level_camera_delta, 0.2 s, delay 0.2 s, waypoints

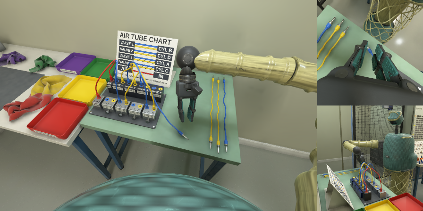R 115 493 370, 3 88 -48, -100 -1 -7, 24. Camera 1443, 0 76 65, 100 0 0

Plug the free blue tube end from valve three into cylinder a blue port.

R499532486485454495500
